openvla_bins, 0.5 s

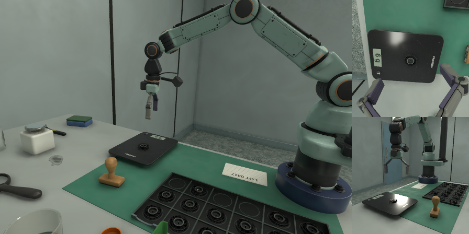R -79 -8 661, -6 95 30, -11 29 -95, 92. Camera 338, 6 -95 -30

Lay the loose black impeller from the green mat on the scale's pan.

done
